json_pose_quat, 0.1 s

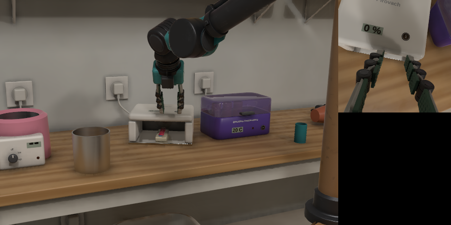R 627 616 129, 52 17 -83, 31 -95 1, 40. Camera -490 158 389, 90 37 -22, 38 -92 1
{"arm": {"position": [0.627, 0.616, 0.129], "rotation": [0.042, -0.946, -0.150, -0.284], "gripper": 0.040}}

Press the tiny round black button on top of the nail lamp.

{"arm": {"position": [0.666, 0.615, 0.145], "rotation": [0.034, -0.963, -0.152, -0.218], "gripper": 0.006}}
